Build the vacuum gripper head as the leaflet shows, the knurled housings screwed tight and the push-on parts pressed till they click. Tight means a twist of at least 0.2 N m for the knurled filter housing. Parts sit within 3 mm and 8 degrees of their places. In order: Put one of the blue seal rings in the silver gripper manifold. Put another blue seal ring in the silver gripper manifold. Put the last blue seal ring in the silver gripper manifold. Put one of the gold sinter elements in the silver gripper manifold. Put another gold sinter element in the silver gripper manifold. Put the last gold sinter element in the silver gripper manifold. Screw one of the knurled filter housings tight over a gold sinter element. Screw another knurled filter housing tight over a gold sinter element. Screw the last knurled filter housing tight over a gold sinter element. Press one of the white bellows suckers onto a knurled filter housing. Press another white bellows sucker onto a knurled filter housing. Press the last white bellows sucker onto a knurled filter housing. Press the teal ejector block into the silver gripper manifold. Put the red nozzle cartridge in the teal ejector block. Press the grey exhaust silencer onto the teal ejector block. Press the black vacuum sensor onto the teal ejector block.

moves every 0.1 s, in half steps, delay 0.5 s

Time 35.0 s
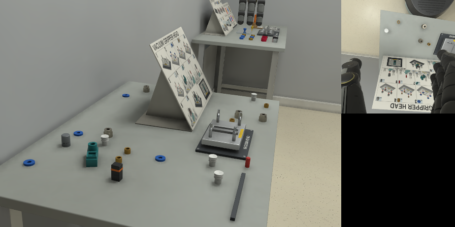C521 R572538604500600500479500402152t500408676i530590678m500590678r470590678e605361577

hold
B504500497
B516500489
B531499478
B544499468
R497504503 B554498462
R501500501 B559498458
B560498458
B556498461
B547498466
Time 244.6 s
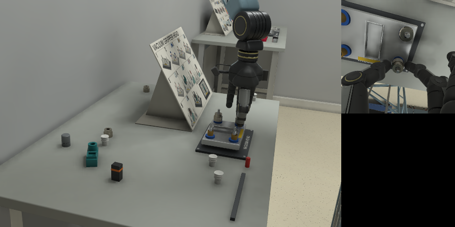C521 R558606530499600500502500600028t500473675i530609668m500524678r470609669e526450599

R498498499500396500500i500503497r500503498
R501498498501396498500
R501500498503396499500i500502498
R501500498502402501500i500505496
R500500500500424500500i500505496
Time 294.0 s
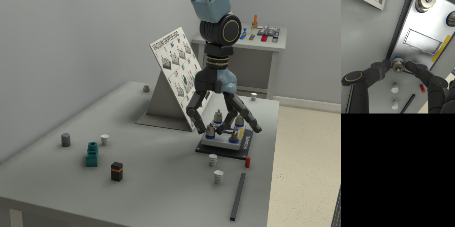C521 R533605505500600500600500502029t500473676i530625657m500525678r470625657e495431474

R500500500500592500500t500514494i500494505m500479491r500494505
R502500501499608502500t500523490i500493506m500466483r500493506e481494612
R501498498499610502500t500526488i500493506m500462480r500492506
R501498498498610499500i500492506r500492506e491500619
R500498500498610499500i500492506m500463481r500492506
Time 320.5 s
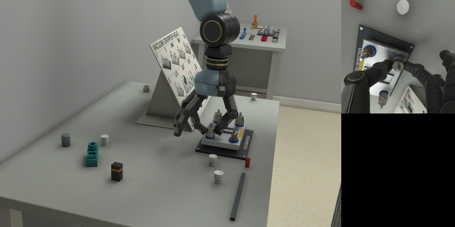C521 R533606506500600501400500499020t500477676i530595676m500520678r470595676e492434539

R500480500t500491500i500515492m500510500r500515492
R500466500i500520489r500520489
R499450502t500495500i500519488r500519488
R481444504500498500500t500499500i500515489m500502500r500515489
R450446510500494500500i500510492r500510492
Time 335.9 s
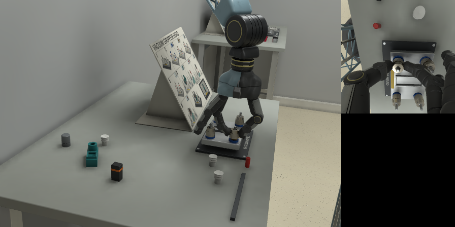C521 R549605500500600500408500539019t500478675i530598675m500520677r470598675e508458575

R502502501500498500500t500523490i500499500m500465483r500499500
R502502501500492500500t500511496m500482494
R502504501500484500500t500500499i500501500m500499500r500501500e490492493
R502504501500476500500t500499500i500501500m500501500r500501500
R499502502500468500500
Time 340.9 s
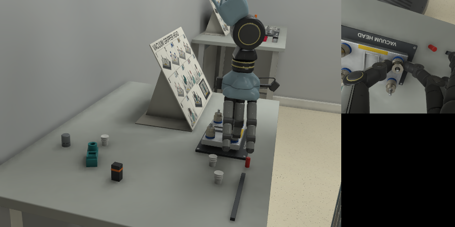C521 R549606500500600501482501402019t500477675i530608669m500519677r470609669e489438507

R501500503497600501500
R501500503497600501500r500495502e565554641
R502498501500600500500e574564628
R500500500500598500500
R502500501499598502500e593574617
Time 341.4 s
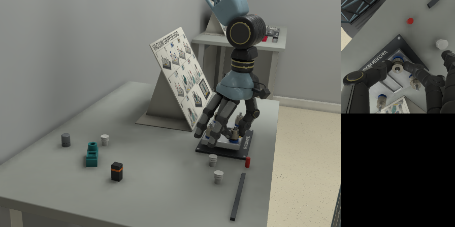C521 R549606500500600501409500459019t500477675i530597675m500519677r470600674e493445543

R502498501499594502500
R502498501499560502500
R500500500500522500500
hold
hold
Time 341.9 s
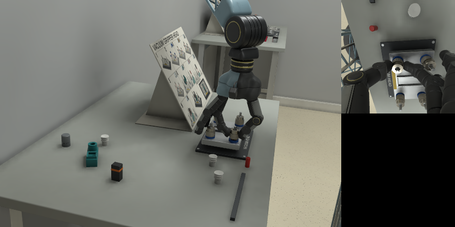C521 R549606501501600500412500547019t500477675i530595676m500519677r470595676e510460578

R500500500499490502500t500519493m500471487
R500500500500482500500t500506498m500490497e486490488
R500500500500476500500t500499500m500500501
R500500500500468500500m500501500
R500500500500442500500
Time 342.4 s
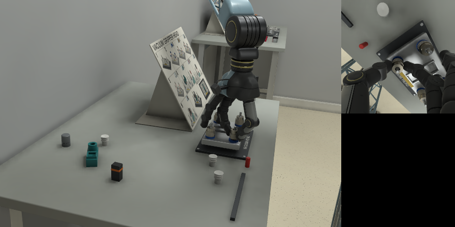C521 R549606501501600500442500581019t500477675i530595676m500519677r470595676e523470591

R500500500500416500500t500500499m500500499e421436409
R498500499500400500500t500499499m500500499e417430390
R500500500501398498500m500500499
R500498500501400498500e430436370
R501498498501400498500
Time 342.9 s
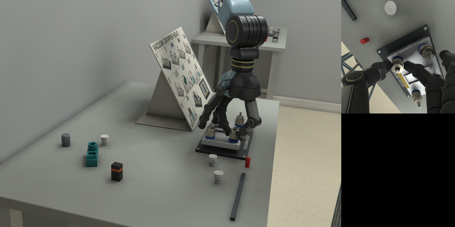C521 R549606501500600500429500570023t500475675i530595676m500521678r470595676e519466587

R501500498501400498500
R500500500500400500500e460458364
R500498500500398500500t500501500
R502498501501396498500e480470360
R501498498503396499500
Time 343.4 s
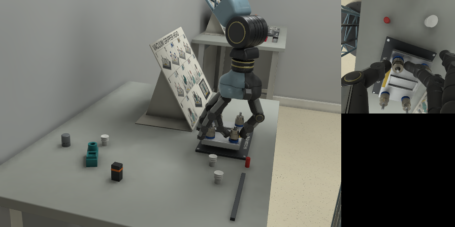C521 R549606501500600500400500493026t500473675i530595677m500522677r470594676e499450559

R501500498502396501500
R500500500502396501500m500499500e504488356
R500500500502396501500t500501500
R500500500503394499500
R503500499503394499500e529506361
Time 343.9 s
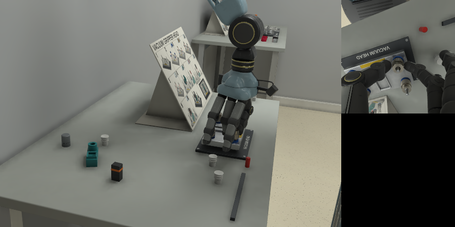C521 R549606500500600499446499416025t500474674i530595677m500523677r470594676e490440524

R502500501502396501500
R502500501500396500500t500502500
R500500500500396500500
R500500500502396501500t500501500e563528364
R502500501502410501500
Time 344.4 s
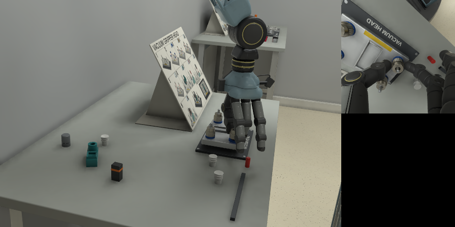C521 R549606500500600500539500408025t500474674i530595677m500522677r470594676e491437487

R502500501502436501500m500499500
R502500501502464501500t500501500
hold
R500500500500498500500
hold
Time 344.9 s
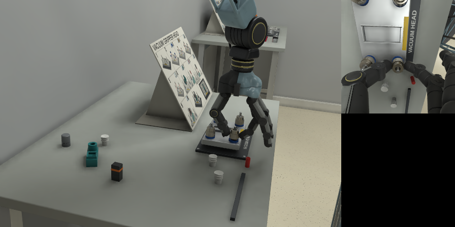C521 R549606500500600499598500479025t500475675i530595677m500523677r470594676e503442454

Rt500499501i500508496m500501501r500508496
R502500501500502500500t500508498i500527483m500486495r500527484
R502500501500506500500t500518494i500519489m500471488r500519489
R500500500500516500500t500525489i500504498m500463481r500503498
R500498500500526500500i500492505m500465482
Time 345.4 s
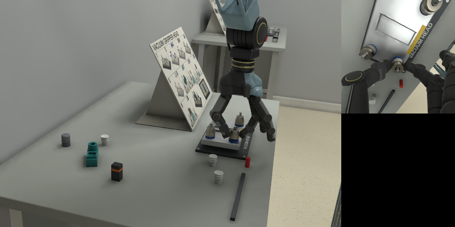C521 R549606500500600500599500511025t500474675i530595677m500522677r470594676e510445441

R500498500500550500500t500525489i500492505m500464482r500492505e461478563
R500498500500580500500i500492505r500492505
R500498500500600500500i500492505r500492505
R500498500500608500500i500492504r500492505
R500498500500610500500
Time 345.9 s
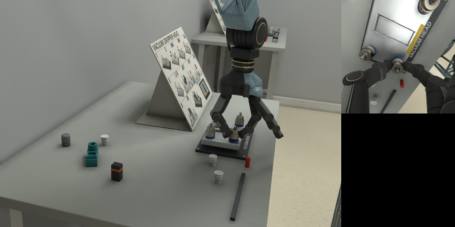C521 R549606500500600500600500506020t500476675i530614666m500519677r470613666e509445443

R500498500499612502500
R499498502497610501500i500496501r500499500
R499498502498610499500e472496666
R499498502498610499500
R499498502500610500500r500498501e494510659
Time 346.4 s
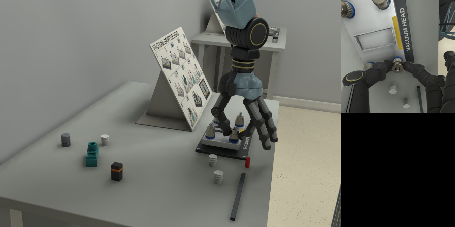C521 R549606500500600501579500439020t500476675i530600674m500519677r470601674e497439467

R499498502500608500500
R500498500500608500500
R499498502497604501500
R499498502499602502500e531534650
R500498500499600502500
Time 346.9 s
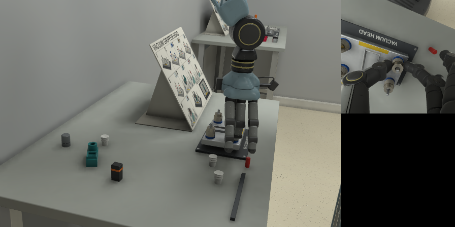C521 R549606500500600500500500400020t500476675i530594676m500519677r470598675e489438504

R500500500500600500500
R500500500498600499500e561554636
R502498501497600501500
R502500501499600502500
R502500501500600500500e589572616
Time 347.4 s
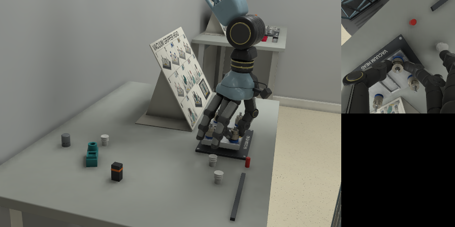C521 R549606500500600500412500452020t500476675i530594676m500519677r470596676e493444542

R500498500500598500500
R500498500499574502500
R500500500499536502500e541530539
hold
hold
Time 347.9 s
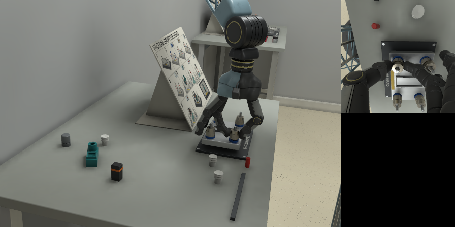C521 R549606501500600500409500541020t500477675i530594676m500519677r470596676e509459576

R500500500500490500500t500518493m500474488r500499500
R500500500500482500500t500505498m500492497r500499500
R500500500500476500500t500499500m500500501r500501500
R500498500500468500500m500501500r500501500e470474476
R500498500500442500500t500499500
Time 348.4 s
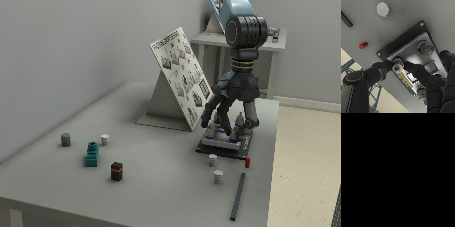C521 R549606501500600500442500581020t500477675i530594676m500519677r470596676e524470592

R498500499500414500500m500500499e421436412
R498500499500400500500t500499500i500504498m500501500r500503498
R498498499501400498500m500501500e421432376
R500498500501400498500
R500500500501400498500
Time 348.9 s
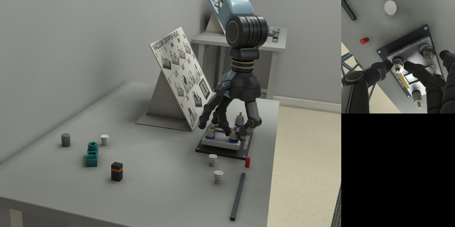C521 R549606501500600500429500570023t500475675i530594676m500521678r470596676e519467587

R501500498501400498500e450452364
R501498498501400498500i500504499m500501500r500504498
R502498501500398500500
R500500500500396500500i500502499
R501500498501396498500i500508495r500508495e488476355
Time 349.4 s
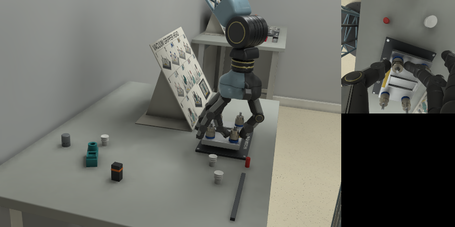C521 R549606501499600500400499493026t500473675i530598674m500523677r470599675e499451559

R500500500503396499500i500515491m500501500r500514491
R500498500502396501500i500513492
R500500500502394501500i500509494r500509494e511494359
R503500499503394499500i500507495r500507494
R502500501503396499500i500506495r500506496
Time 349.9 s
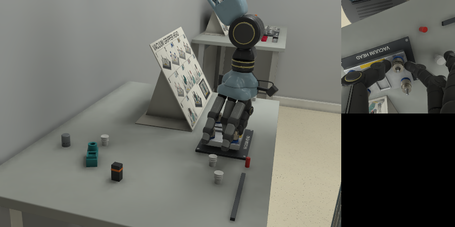C521 R549606500499600499438499421027t500473675i530602673m500523678r470602673e490440524

R502500501500396500500t500500501i500505496r500505496e534508364
R502500501500396500500i500503497r500504497e541514369
R502500501502396501500i500503497e551520368
R500500500502396501500i500504496m500501500r500502498
R500500500502412501500i500505496
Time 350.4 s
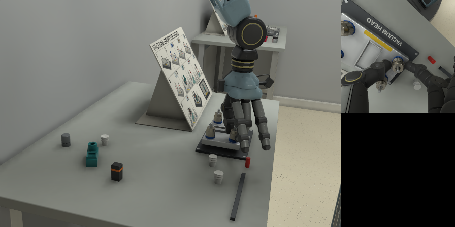C521 R549606500500600500539500408028t500473675i530618662m500524678r470618663e491437488

R502500501502436501500i500505496
R501498503502464501500i500504496
R501500503500486500500i500501499
Ri500502498
R500500500
